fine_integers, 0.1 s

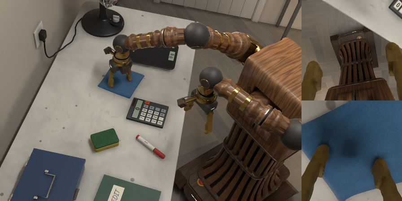R 488 -472 759, 0 -1 -100, -100 9 0, 70. L 425 -62 920, 0 0 -100, 0 -100 0, 100. Camera 1096 444 1965, -42 -48 -77, -82 56 10
48756,-47196,75850,21206,-23125,144,7016,42549,-6156,91951,-31385,2,12,10000

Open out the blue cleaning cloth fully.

47140,-46948,75557,19948,-24174,-20,7018,42573,-6180,91940,-31392,1,-6,10000
